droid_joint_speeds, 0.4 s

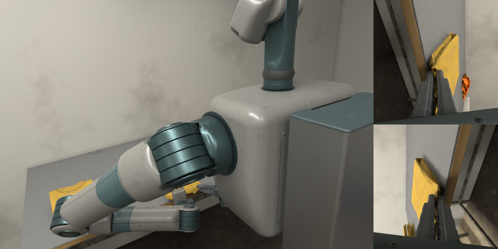R joints 50 29 -114 129 -34 -93 14, 490 -37 24, 90 26 -35, -36 0 -93, 5. L joints 52 35 -118 131 -36 -91 17, 490 80 23, 90 -26 -35, 36 0 93, 6. Torso joints 722. Base. Camera -341 433 665, 84 -43 -34, -48 -87 -8

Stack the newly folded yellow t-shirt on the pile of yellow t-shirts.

[0.12, 0.01, 0.09, 0.14, 0.29, -0.03, -0.06, 1.00, 0.13, 0.03, 0.07, 0.15, 0.29, 0.00, -0.04, 0.96, 0.001, 0.000, 0.000, 0.000]
